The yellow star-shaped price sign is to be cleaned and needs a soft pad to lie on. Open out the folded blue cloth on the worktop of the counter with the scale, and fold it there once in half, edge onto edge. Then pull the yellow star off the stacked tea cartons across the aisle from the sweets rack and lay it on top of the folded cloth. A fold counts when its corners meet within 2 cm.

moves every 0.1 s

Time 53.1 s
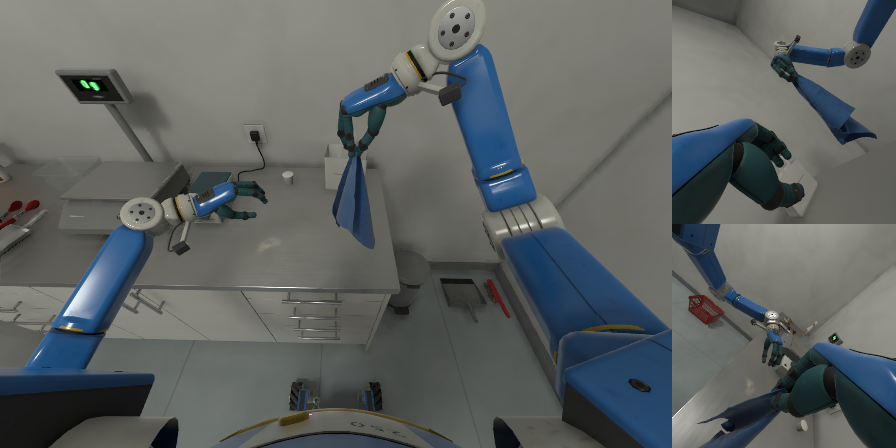C548 R508559352486599501401486509000t514539625i520549625m505547626e579573313 L448602355560571538440571462036t515479624i522427625m504428625e388607253 E500548

hold
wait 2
Le495494502
Le487485501
Le483480501
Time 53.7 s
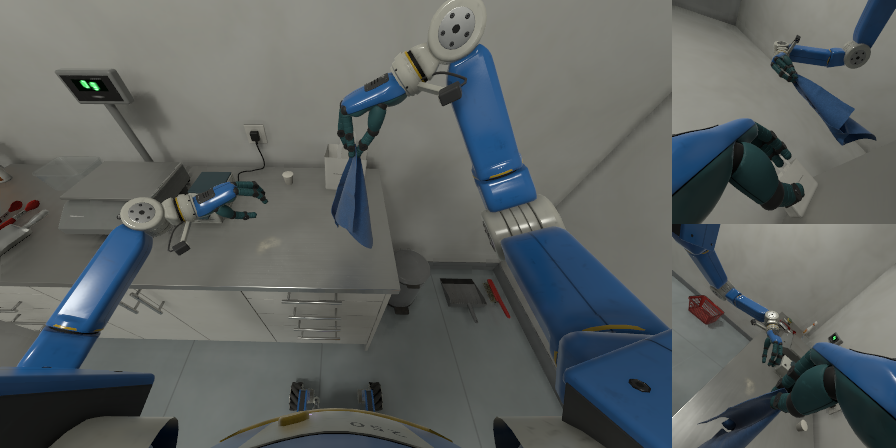C548 R508559352486599501401486509000t514539625i520549625m505547626e579573313 L448602355560571538440571462036t515479624i522427625m504428625e385604253 E500548

Le483479502
R501499499500502500500 L502499499499499499500e488484501
R502498501500507500500 L506498499498498497500e495493500
R503499503501511501500 L510498499496495494500
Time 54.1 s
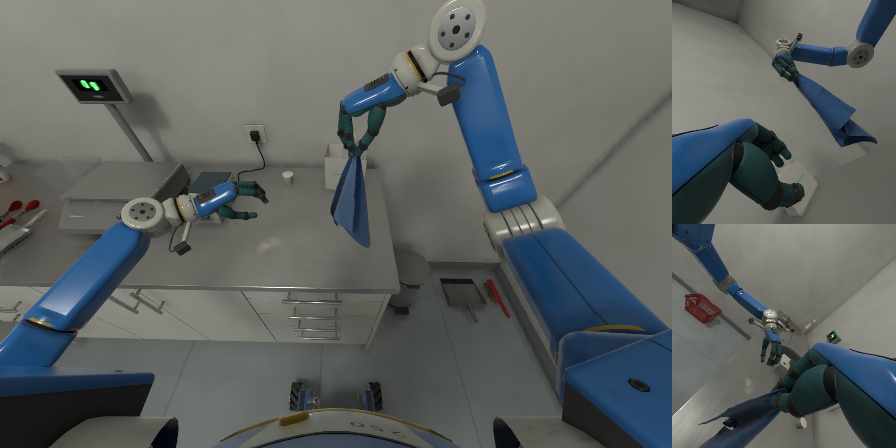C548 R509559353486599502402486513000t514539625i520549625m505547626e580573312 L449602356561570538442571460036t515479624i522427625m504428625e380598253 E500548

R504500504501515501500 L514499500493492491500
R504500505501517501500 L516499500491491489500
R503499505501518501500 L517499500491490488500
R502499505501518501500 L516500500491490489500
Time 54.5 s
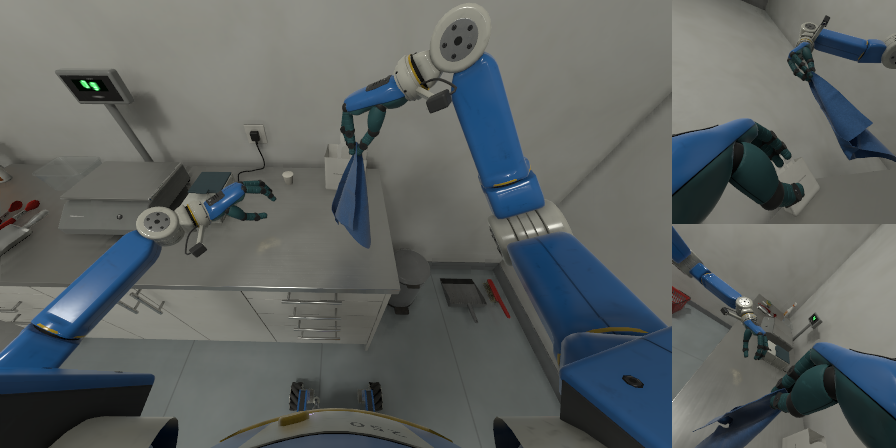C548 R509560355486599506408485536000t514539625i520549625m505547626e582575311 L455602356566565538460573445036t515479624i522427625m504428625e380599252 E500548

R502499505501518501500 L516500500491490489500
R502500506501517500500 L516499500491490489500
R502500506501517500500 L518499500491490489500
R503499505501517501500 L519498499492490489500
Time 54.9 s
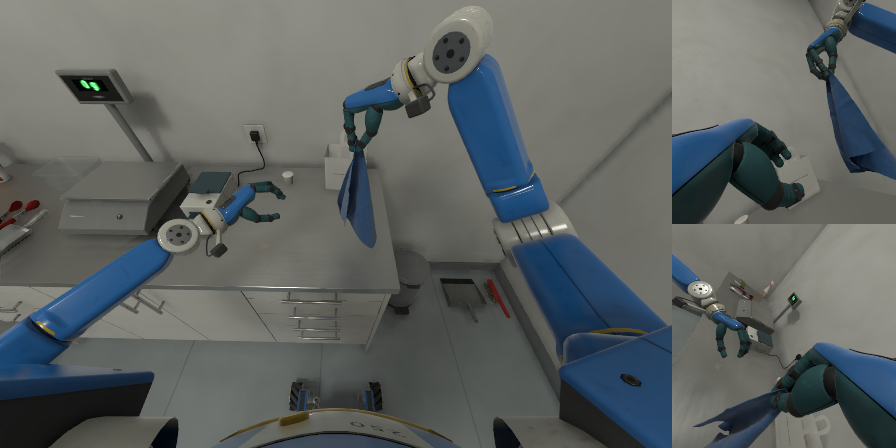C548 R510560359488599511420484558000t515539625i520549625m505547626e584575310 L462602357571559539481569430036t515479624i522427625m504428625e376590255 E500548

R503500505501518501500 L516498500492490488500
R503500506501518501500 L513500501491489488500
R502499506501518501500 L515501500490489489500
R502499505501518501500 L516500499491490490500
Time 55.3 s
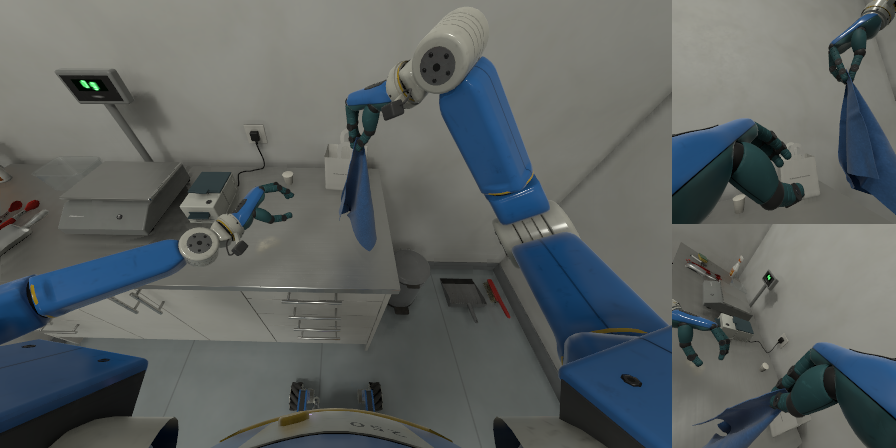C548 R510560362490598515439482577000t515539625i520549625m505547626e584575310 L469602358574551543504561421036t515479624i522427625m504428625e373574266 E500548

R502500505501517500500 L517500499491490489500
R502500505501517500500 L517500500491490489500
R502500505501518501500 L517500500491490489500
R502500505501518501500 L517500500491490489500
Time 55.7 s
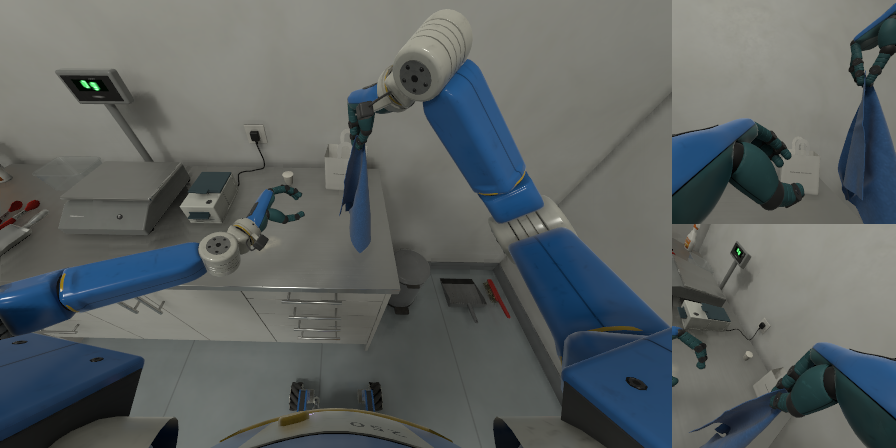C548 R511561365493598518461481590000t515539625i520549625m505547626e582573311 L475602358575545548526547416036t515479624i522427625m504428625e377577272 E500548

R502499506501518500500 L517500499491490489500
R502499506501517500500 L517499499491490489500
R502500505501517501500 L517499500491490489500
R502500505501516501500 L517499500491490489500
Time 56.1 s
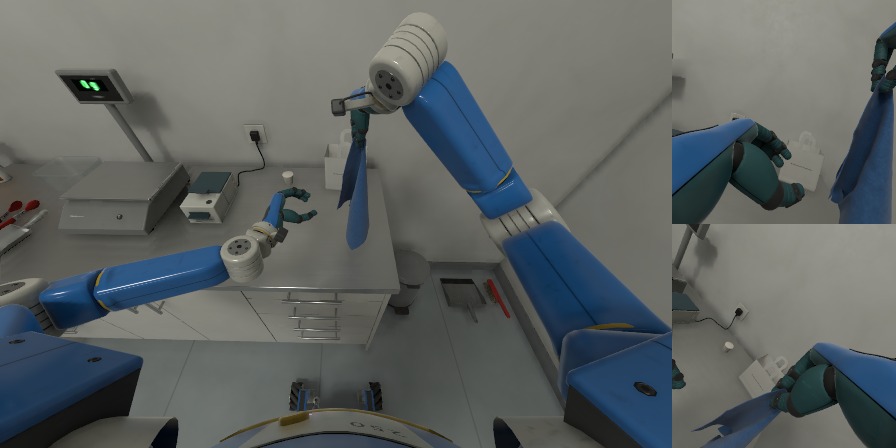C548 R512561368497598520486479597000t515539625i520550625m505547626e578571313 L482602359575539553545530416036t515479624i522427625m504428625e383585277 E500548

R502499504500514500500 L517499500491490489500
R501499502500509500500 L517499499491490489500
L517499499491490489500
L516499499492491491500
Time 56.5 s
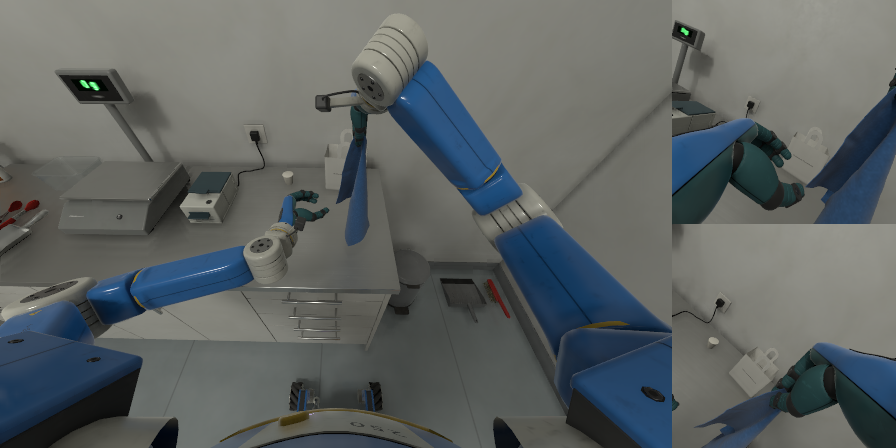C548 R512562369500598521500479598000t515539625i520550625m505547626e575570314 L489603359573534559560509421036t515479624i522427625m504428625e392593282 E500548

L513499499494493493500e523526499
L507499499497496495500e517525492
L502499499e508513494
hold
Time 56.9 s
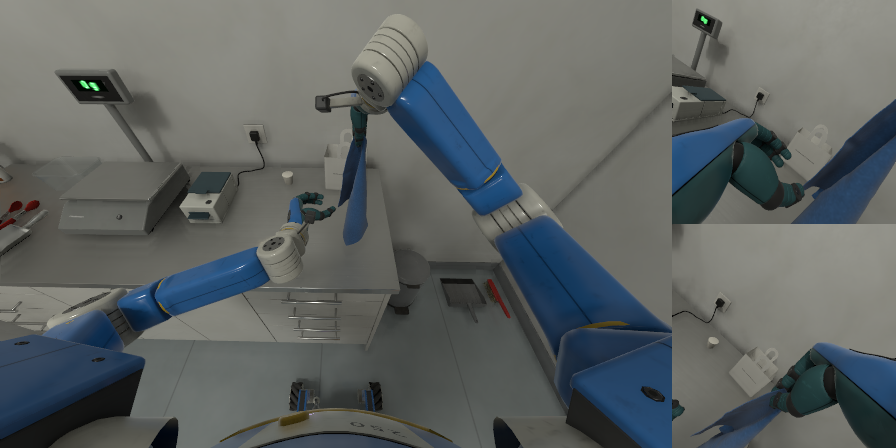C548 R512562369500598521499479598000t515539625i520550625m505547626e575570315 L492603359571533562566500425036t515479624i522427625m504428625e399601281 E500548

hold
hold
hold
hold
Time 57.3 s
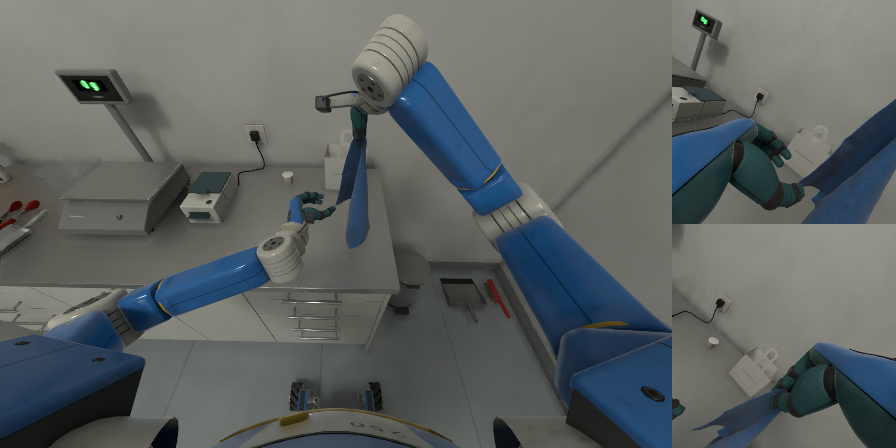C548 R512562369500598521499479598000t515539625i520550625m505547626e575570314 L492603360571532562566500425036t515479624i522427625m504428625e399601281 E500548

L500499499
hold
hold
hold
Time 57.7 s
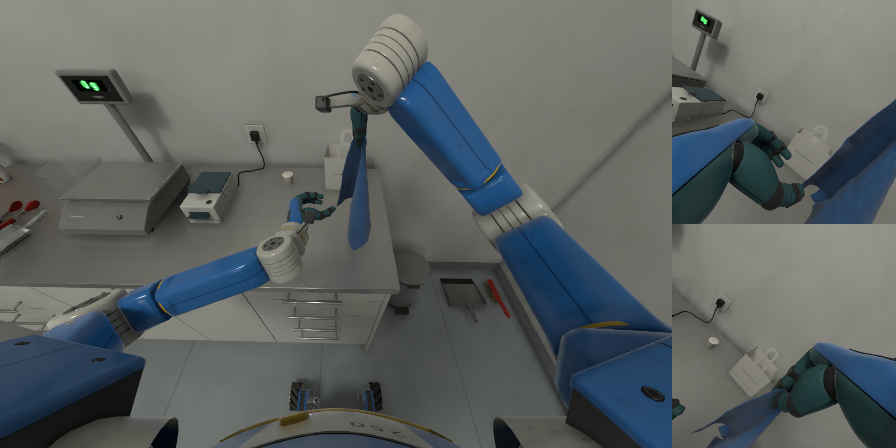C548 R512562369500598521499479598000t515539625i520550625m505547626e575570315 L492603360571532562566500425036t515479624i522427625m504428625e399601281 E500548

hold
hold
hold
hold
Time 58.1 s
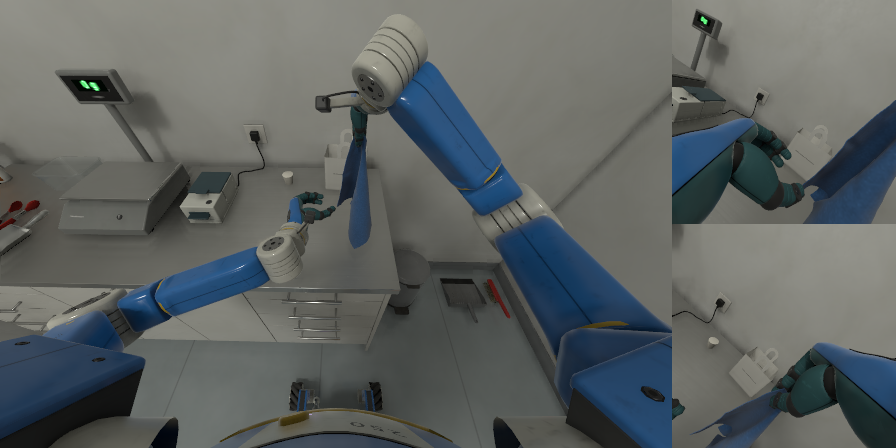C548 R512562369500598521499479598000t515539625i520550625m505547626e575570314 L492603360571532562566500425036t515479624i522427625m504428625e399601281 E500548

hold
hold
hold
hold
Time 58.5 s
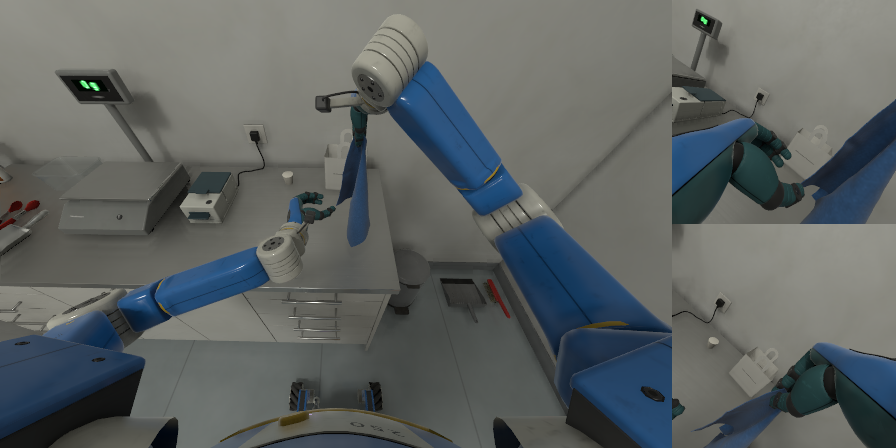C548 R512562369500598521499479598000t515539625i520550625m505547626e575570314 L492603360571532562566500425036t515479624i522427625m504428625e399601281 E500548

hold
hold
hold
hold
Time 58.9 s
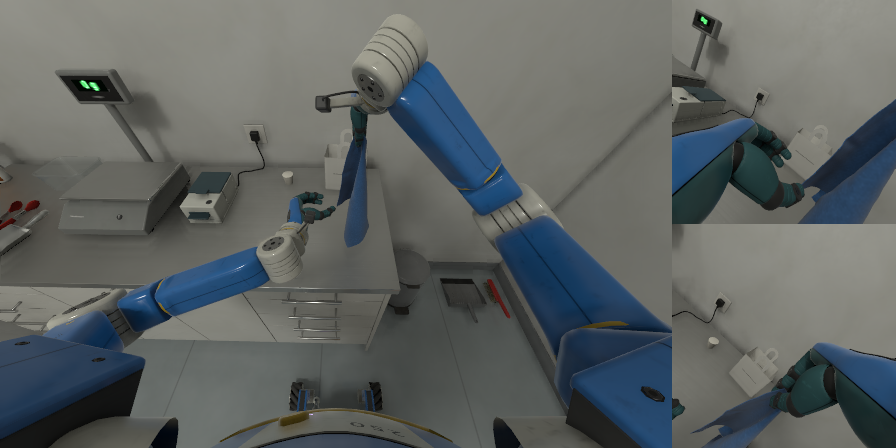C548 R512562369500598521499479598000t515539625i520550625m505547626e575570314 L492603360571532562566500425036t515479624i522427625m504428625e399601281 E500548

hold
hold
hold
hold
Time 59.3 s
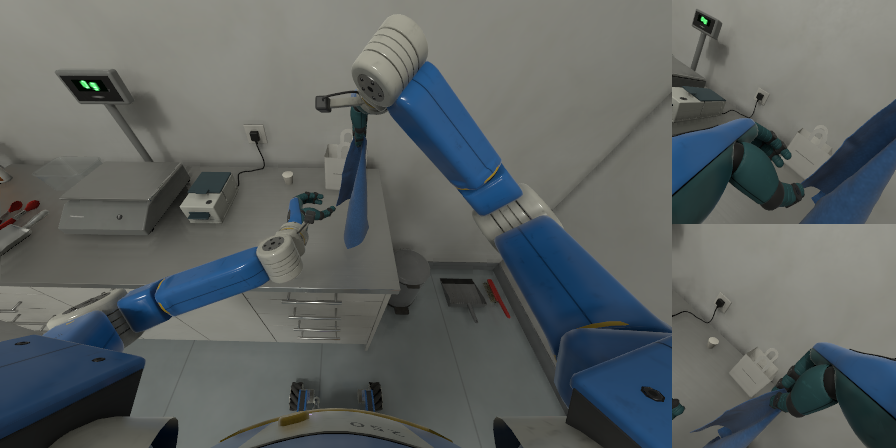C548 R512562369500598521499479598000t515539625i520550625m505547626e575570314 L492603360571532562566500425036t515479624i522427625m504428625e399601281 E500548

hold
hold
hold
hold
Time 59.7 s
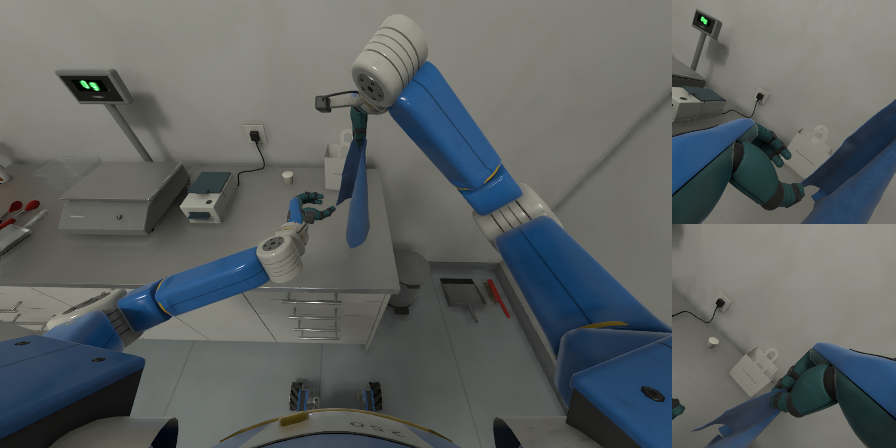C548 R512562369500598521499479598000t515539625i520550625m505547626e575570314 L492603360571532562566500425036t515479624i522427625m504428625e399601281 E500548

hold
hold
hold
hold
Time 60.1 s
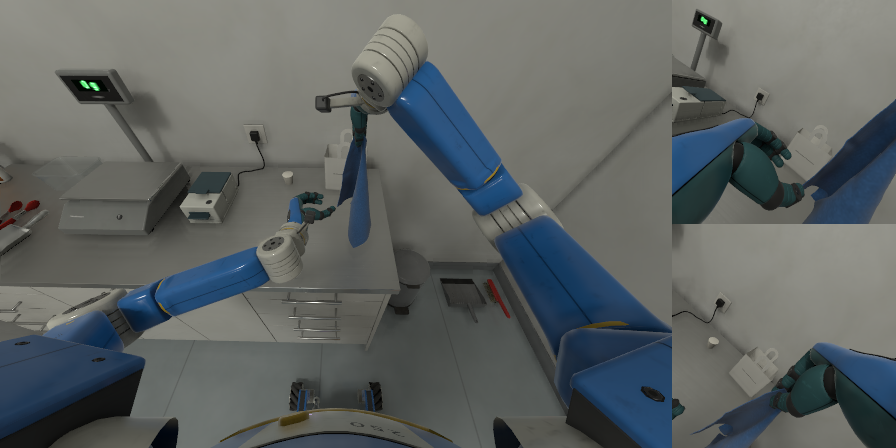C548 R512562369500598521499479598000t515539625i520550625m505547626e575570314 L492603360571532562566500425036t515479624i522427625m504428625e399601281 E500548

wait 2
L505501502501500499500
L510503506501501498500
L513504509502501498500
L514504510503501497500
